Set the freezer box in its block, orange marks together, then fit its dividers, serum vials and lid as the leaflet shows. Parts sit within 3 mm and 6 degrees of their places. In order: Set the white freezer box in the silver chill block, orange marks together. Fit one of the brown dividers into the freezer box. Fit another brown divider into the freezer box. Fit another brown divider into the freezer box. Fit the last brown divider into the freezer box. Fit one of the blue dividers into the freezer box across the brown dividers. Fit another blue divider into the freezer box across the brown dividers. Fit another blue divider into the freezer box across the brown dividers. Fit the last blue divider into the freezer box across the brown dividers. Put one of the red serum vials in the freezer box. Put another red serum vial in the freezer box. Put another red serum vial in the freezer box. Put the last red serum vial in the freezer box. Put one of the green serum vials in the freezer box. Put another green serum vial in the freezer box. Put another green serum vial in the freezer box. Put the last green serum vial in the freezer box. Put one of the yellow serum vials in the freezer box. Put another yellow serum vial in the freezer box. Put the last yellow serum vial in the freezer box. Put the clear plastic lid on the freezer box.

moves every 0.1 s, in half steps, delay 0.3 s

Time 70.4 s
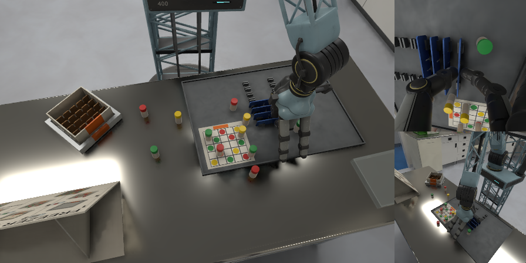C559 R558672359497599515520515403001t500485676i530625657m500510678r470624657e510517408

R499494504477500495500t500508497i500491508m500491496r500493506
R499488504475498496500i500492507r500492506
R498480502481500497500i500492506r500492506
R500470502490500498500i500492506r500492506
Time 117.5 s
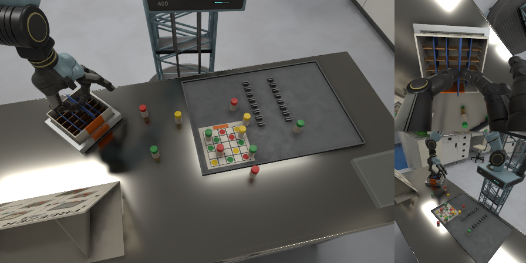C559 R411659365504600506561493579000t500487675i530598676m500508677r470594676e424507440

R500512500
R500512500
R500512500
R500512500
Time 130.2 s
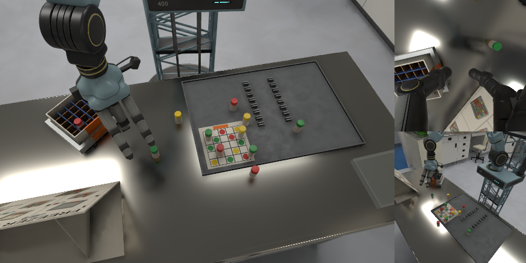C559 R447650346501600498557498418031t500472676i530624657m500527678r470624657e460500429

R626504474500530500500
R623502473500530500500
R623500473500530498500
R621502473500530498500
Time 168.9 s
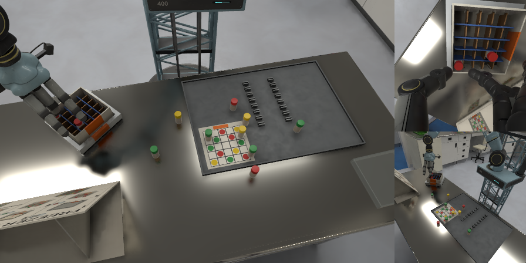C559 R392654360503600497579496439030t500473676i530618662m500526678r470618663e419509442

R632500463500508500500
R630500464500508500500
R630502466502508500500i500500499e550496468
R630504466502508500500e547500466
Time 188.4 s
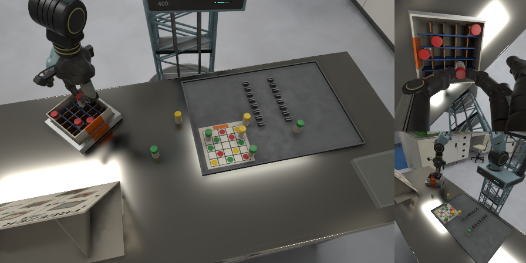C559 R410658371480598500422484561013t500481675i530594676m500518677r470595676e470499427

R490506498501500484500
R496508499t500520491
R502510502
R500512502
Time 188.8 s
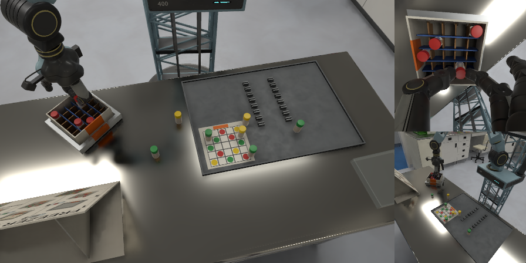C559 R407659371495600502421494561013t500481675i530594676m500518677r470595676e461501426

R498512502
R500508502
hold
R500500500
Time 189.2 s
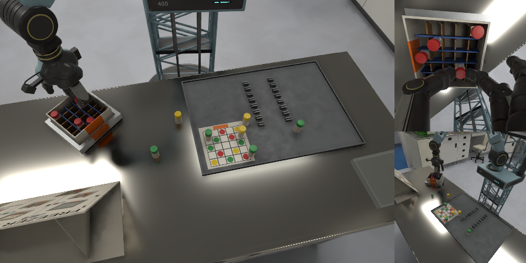C559 R407662371497600502421496561013t500481675i530594676m500518677r470595676e458503425

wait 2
R500500500t500511496m500483493
Rt500501500m500499500
Rt500499500m500501500
hold
R500500500t500499499m500500499
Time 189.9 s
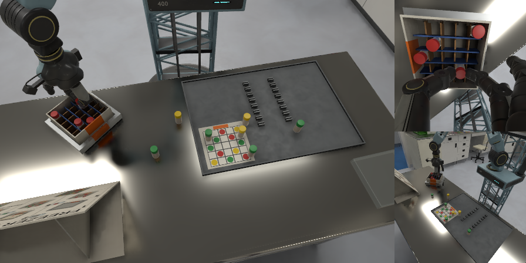C559 R407663371496600502421496561014t500481675i530594676m500518677r470595676e458503424

Rt500499500i500502499r500502499
Rt500496500m500503500
Rt500495500m500504500
Rt500496500m500503500
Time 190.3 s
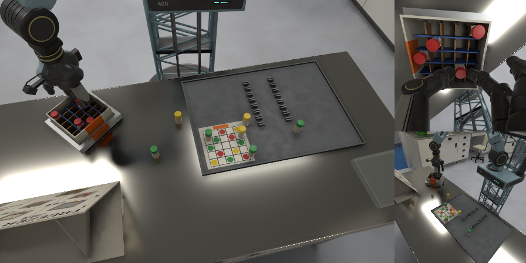C559 R407663371496600502421496561018t500479675i530594676m500520678r470595676e458503424

Ri500515493m500502500r500513493
R500488500t500497500i500520489m500503500r500520488
R502468498t500497501r500520488
R515450490i500515489r500516489
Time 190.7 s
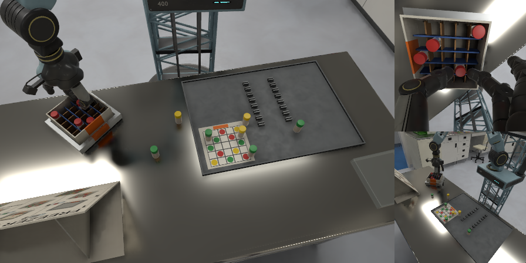C559 R407663371496600502421496561025t500475675i530595675m500524677r470596675e458503424

R539440478i500511491r500510492
R567452461500500498500i500508493
R589478448i500504496r500502498
R598500438500500498500i500502498r500505496
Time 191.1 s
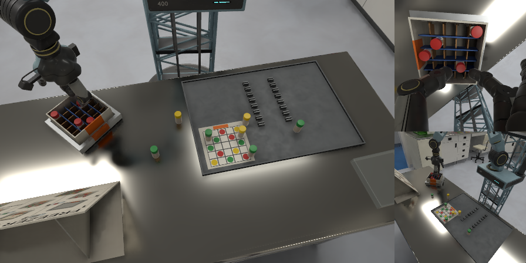C559 R408657370496600502421496561031t500472676i530616664m500526678r470619662e460500427

R597508432r500505496
R596508430498500498500i500501500
R600506428497498496500
R604508429
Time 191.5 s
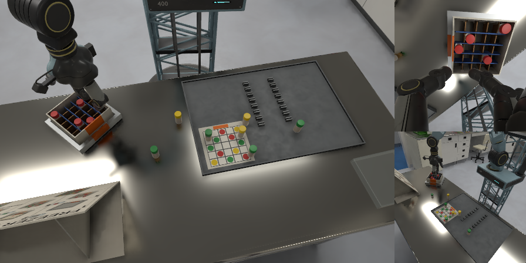C559 R426651360497600502421497561031t500472676i530624657m500526678r470621660e469499428

R603510433e534518470
R591512445498500498500
R570516457
R548518468
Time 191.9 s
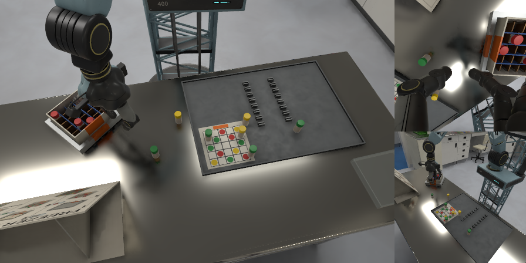C559 R447652345498600501420498561031t500472676i530625657m500526678r470623658e478502422

R533522479
R518522487
R509520493
R504512497500500498500
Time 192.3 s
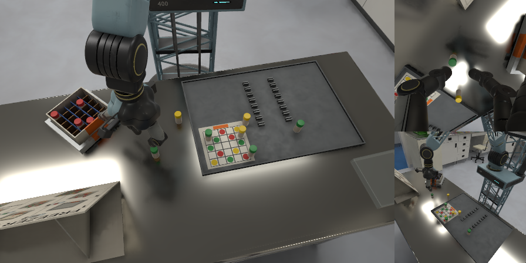C559 R463656335499600501420499561031t500472676i530625657m500526678r470623658e484506416

R500504500
hold
hold
hold
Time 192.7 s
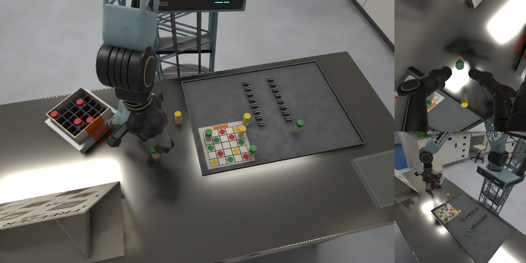C559 R466660333499600501420499561031t500472676i530625657m500526678r470623658e485508413

R500516500
R500534502
R502540502
R502532500498500500500
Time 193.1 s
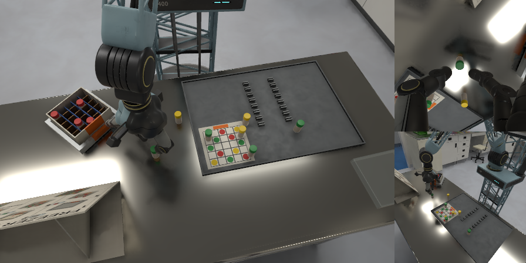C559 R466660333500600500420500561031t500472676i530625657m500526678r470623658e485508413

R500522500
R498516502
R498508500
Rt500502500m500499501
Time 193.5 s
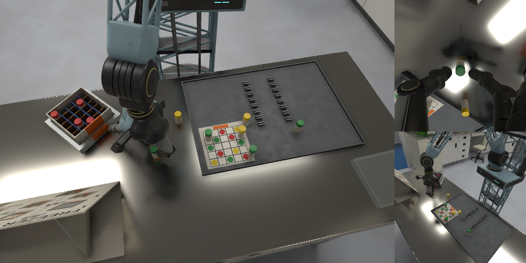C559 R466667333500600500420500561031t500472676i530625657m500526678r470623658e485512409

Rt500505500m500496501
Rt500505500m500492501
Rt500505500m500494500
Rt500505500m500494500
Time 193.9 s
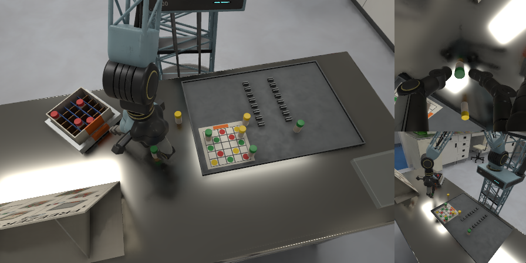C559 R466669333500600500420500561031t500472676i530625657m500526678r470623658e484513408

Rt500505500m500495500
Rt500505498m500491497r500501499
Rt500513494i500496503m500478490r500498502
R500496500t500519491i500492507m500469484r500494505
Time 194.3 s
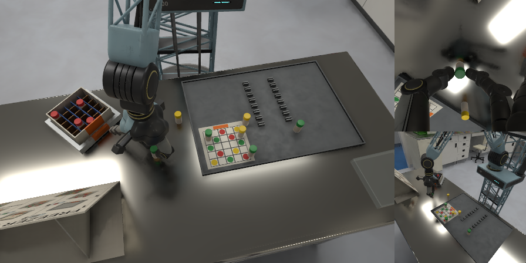C559 R466669333500600500420500561019t500478676i530625657m500520679r470623658e484512408

R500478500t500517493i500492507m500473487r500491507
R498454500t500517493i500492506m500472487r500490507
R490426504t500518493i500492506m500471486r500493505
R475412510502500502500i500492505m500470486
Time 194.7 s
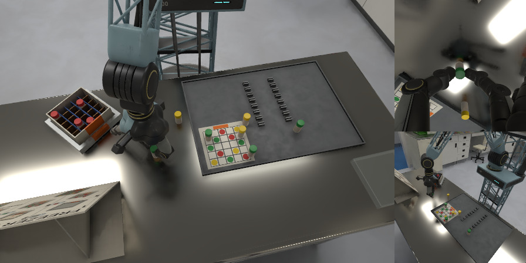C559 R466668333500600500420500561014t500480675i530620661m500517678r470619662e485512408

R439430522505500503500i500492505r500501499
R404462531507500507500i500492505
R380486533507500509500i500492505m500471486
R377494531507500509500
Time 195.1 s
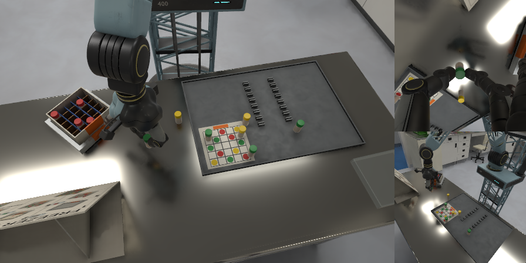C559 R462653335499600500420499561014t500480675i530610669m500517678r470606672e485506416

R379492531507500509500e459504494
R379490531507500509500
R382492533507500509500
R388496532507500509500
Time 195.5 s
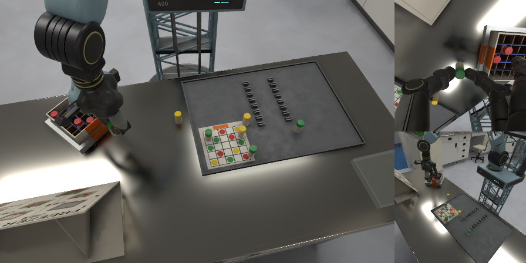C559 R437649341493600505421492560014t500480675i530601674m500517678r470603673e478504418

R407500527505500507500
R425502524503500508500
R450508518503500506500
R469512511
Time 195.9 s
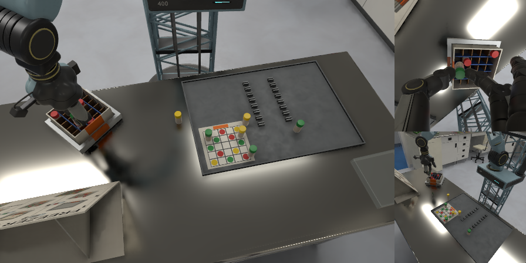C559 R412648348488599510421484560014t500480675i530600674m500517678r470603673e470505417

R483514505
R490512504500500502500
R496508501
hold
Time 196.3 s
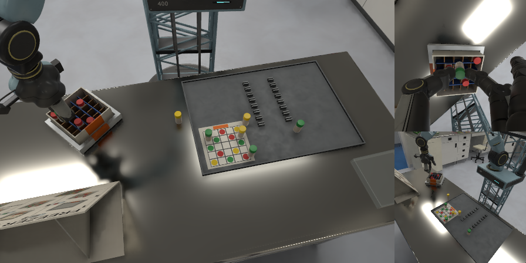C559 R402650351485598512422481559014t500480675i530600674m500517678r470603673e466507415

hold
hold
hold
R502504500
R502508500500502500500
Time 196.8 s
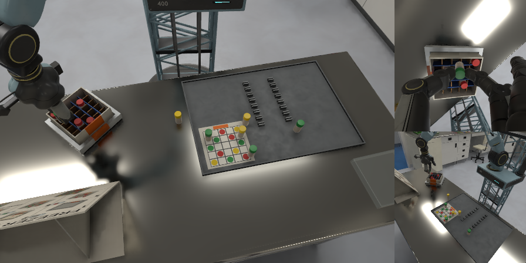C559 R401651351485598512422481559014t500480675i530600674m500517678r470603673e466508414

R502512500
R500512502
R500512502
R500510500
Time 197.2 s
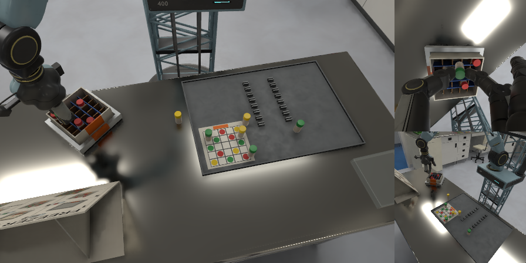C559 R402652351485598512422481560014t500480675i530600674m500517678r470603673e466509413

R498510498
R497510496
R498510498
R500510498
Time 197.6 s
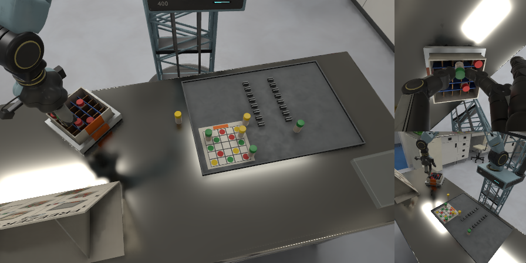C559 R402655351485598512422481560014t500480675i530600674m500517678r470603673e465510412

R504510497
R505508495
R504508499497500496500
R497506505493500491500
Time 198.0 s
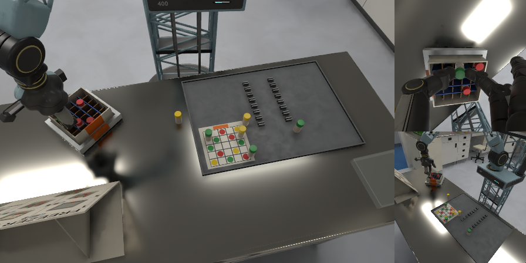C559 R401657351485598512422481560014t500480675i530600674m500517678r470603673e465511411

R491506509488500486500
R491506509487500484500
R493506509488500486500
R497508505
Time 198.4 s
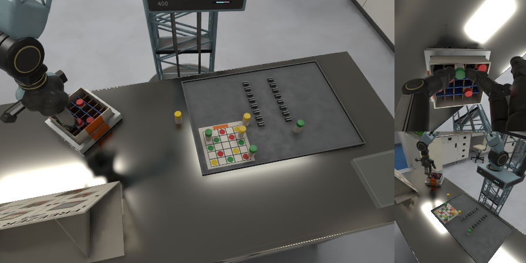C559 R402659351489599508422486560014t500480675i530600674m500517678r470603674e463511411

R498510502497500496500
R500512500
R498510500
R500510500
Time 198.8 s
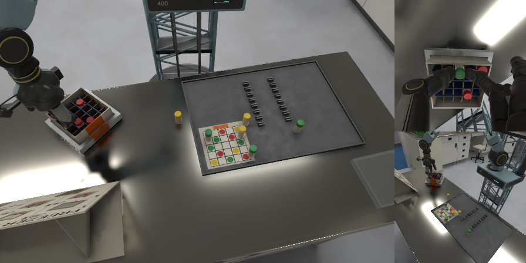C559 R401660352496600502421496561014t500480675i530600674m500517678r470603674e455510415

R502508500
hold
hold
R500500500
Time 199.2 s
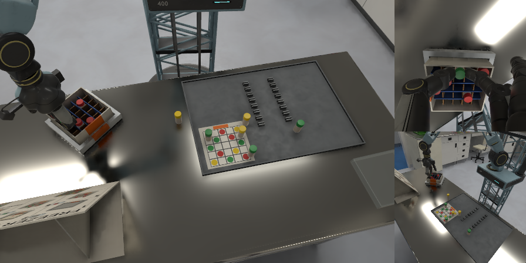C559 R400663352497600502421496561014t500480675i530600674m500517678r470603674e454511414

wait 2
R500500500
R500500498t500510497m500484494r500503498
Rt500501500m500498500r500501500
Rt500499500m500501500
hold
Rt500499499m500500499
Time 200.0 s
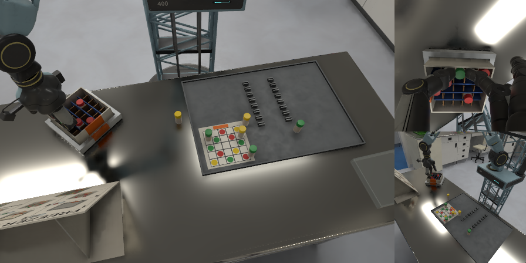C559 R400663352497600502421496561014t500480675i530600674m500517678r470603674e454511414

Rm500500499
Rt500495500i500504497m500505500r500503498
Rt500493501i500513491m500506500r500512492
Rt500492501i500518488r500513491
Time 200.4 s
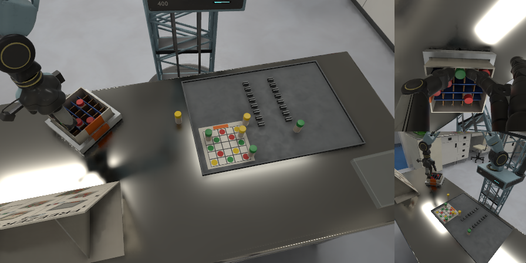C559 R400663352497600502421496561019t500478675i530600674m500520678r470603673e454511414

Ri500516489m500502500r500511492
R500492500t500494500i500512491m500502500r500507495
R500472500t500495500i500507494m500501500
R516450500t500498500i500505496r500505496
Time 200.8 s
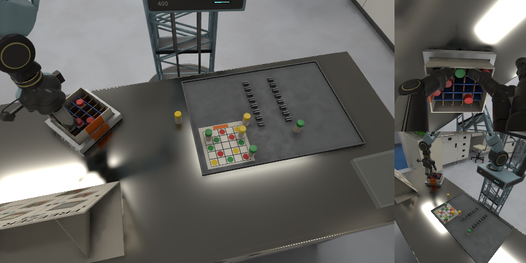C559 R400663352497600502421496561029t500473676i530611667m500525678r470613667e454511414

R548434499t500502500r500507494
R585442497t500504500e549462541
R613470495
R626496493500500498500r500502498
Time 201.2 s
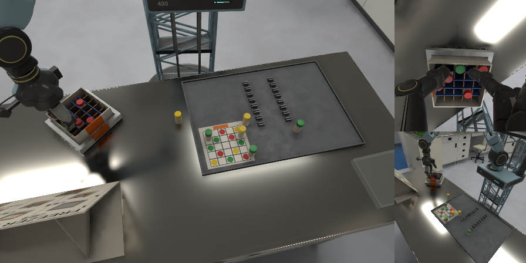C559 R401658352497600502421497561036t500467676i530623658m500526678r470619662e456508416

R630506492
R629504494
R629502494500500498500i500500499r500502498
R630502492
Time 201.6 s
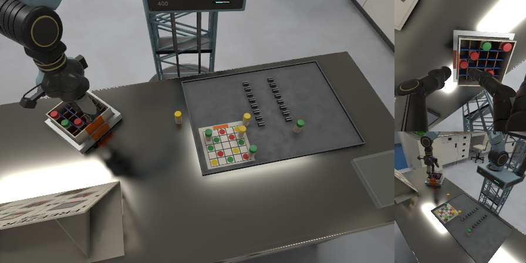C559 R423650351497600501421497561032t500471676i530624657m500526678r470624658e467502423

R634504489i500501499
R636504487500498498500i500503497
R632502492i500503497e542496508
R627500494499500496500i500505496
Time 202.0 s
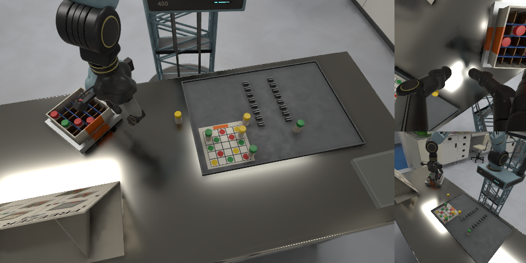C559 R451651350498600501421498561032t500471676i530622660m500526678r470623659e479499426

R624502493
R616508488i500505496
R597512489498498498500
R572516493i500501499
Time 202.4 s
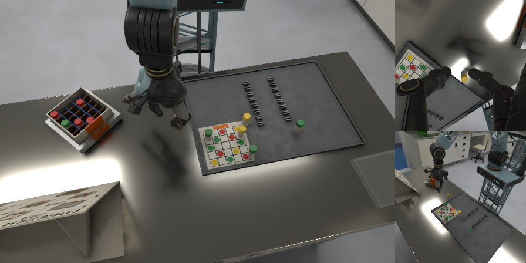C559 R480651348498600501421498561032t500471676i530620661m500526678r470623659e490499427

R548520497
R530522497
R514520500
R502514502
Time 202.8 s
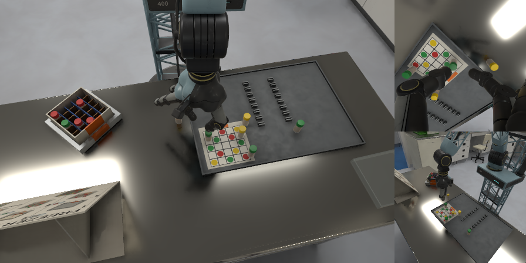C559 R501654346499600500420499561032t500471676i530625657m500526678r470623659e499501426

hold
hold
hold
R500500500
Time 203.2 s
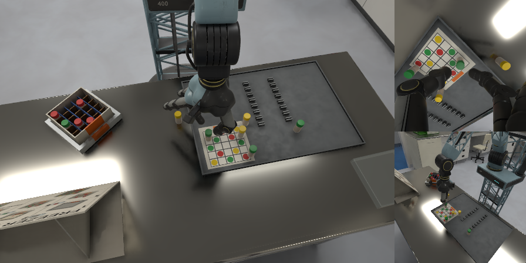C559 R505658346499600500420500560032t500471676i530625657m500526678r470623659e501503424

R500502500
R500516502
R501532504
R499538504502502500500
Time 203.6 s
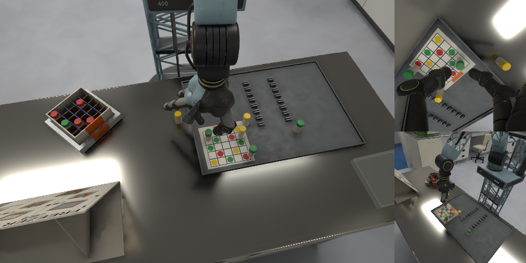C559 R505658346500600500420500560032t500471676i530625657m500526678r470623659e501503423

R499534504
R498526502
R500518502
R500510500
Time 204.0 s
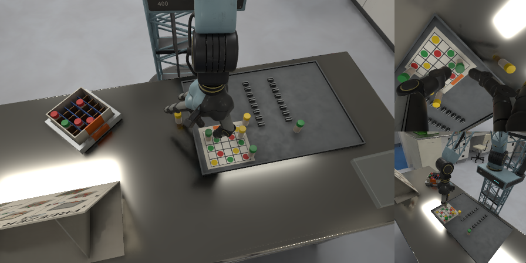C559 R505664347500600500421500561032t500471676i530625657m500526678r470623659e502505420

Rt500501500m500498500r500502498
Rt500505500m500495500
Rt500508500m500495500
Rm500495500
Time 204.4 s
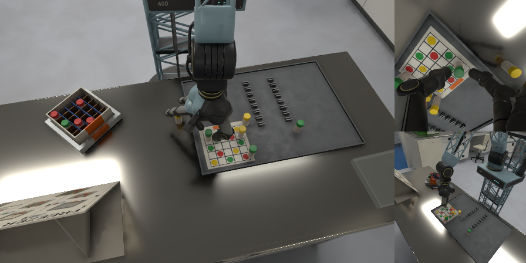C559 R505668347500600501421499561032t500471676i530625657m500526678r470623659e502507417

Rm500495500
Rt500505500m500495500
Rt500506498i500498501m500490496r500502498
Rt500516494i500495504m500476489r500499501
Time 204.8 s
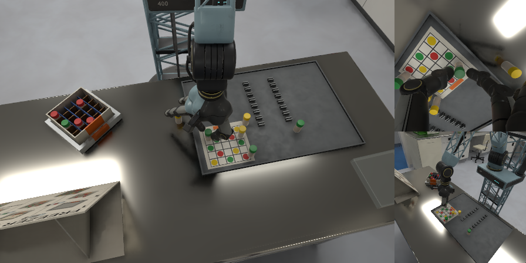C559 R505668347500600500421500561021t500477676i530625657m500522678r470622660e502507417

R500498500t500522489i500493506m500466482r500495504
R500480500t500520491i500492506m500470485r500492506
R496456503t500520491i500492506r500491507
R477426506i500492506m500469485r500492506
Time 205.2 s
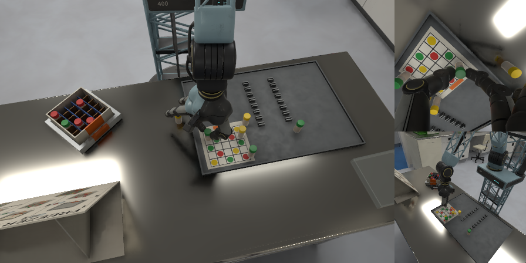C559 R505668347500600500421500561015t500480676i530622659m500518678r470621660e502507417

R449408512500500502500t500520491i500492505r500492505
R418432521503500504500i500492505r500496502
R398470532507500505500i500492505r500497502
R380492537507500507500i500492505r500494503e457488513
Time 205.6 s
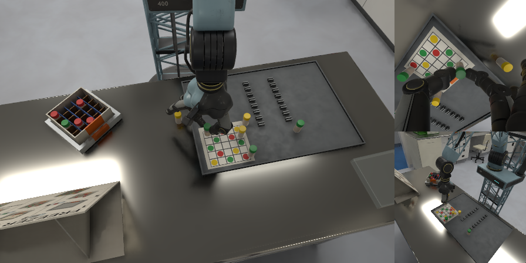C559 R503659347500600500421500561013t500481675i530613666m500518677r470612667e501503423

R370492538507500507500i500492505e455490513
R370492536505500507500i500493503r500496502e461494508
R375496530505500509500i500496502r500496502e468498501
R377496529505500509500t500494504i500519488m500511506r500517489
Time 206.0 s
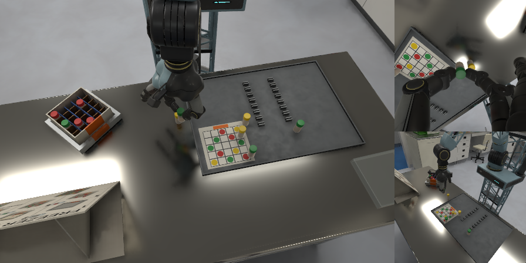C559 R482650353496600503421496561013t500481675i530604672m500517677r470606671e492497431

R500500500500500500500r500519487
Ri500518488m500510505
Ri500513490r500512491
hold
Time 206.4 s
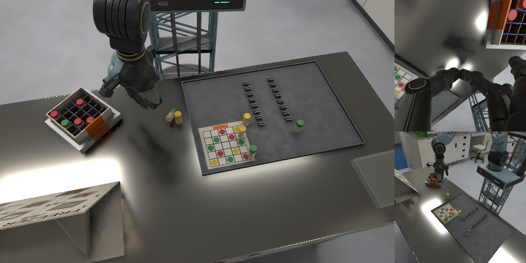C559 R455648360491599506421489560000t500487673i530601674m500506673r470603673e484496433

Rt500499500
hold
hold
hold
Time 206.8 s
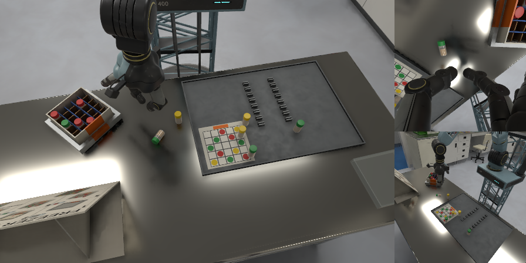C559 R461649358493600505421491561010t500483676i530623659m500516678r470623658e486496432

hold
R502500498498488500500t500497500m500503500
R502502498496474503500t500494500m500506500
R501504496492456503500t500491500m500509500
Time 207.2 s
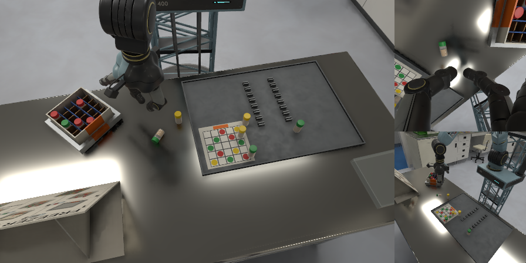C559 R461649358493600505421491561010t500482676i530624657m500516678r470624657e486496432

R503504495490444502500t500490500m500510500
R503504493488436502500t500493500m500507500
R503506493486434500500
R503506491486436500500
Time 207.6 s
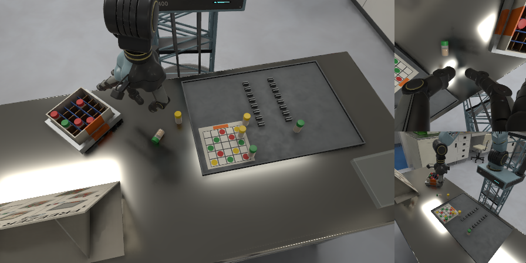C559 R462649358491600501411491545020t500477676i530625657m500521678r470624657e485495434

R501506494488440498500
R499504494489444496500
R497504494491450495500
R497504494491454495500e458500506
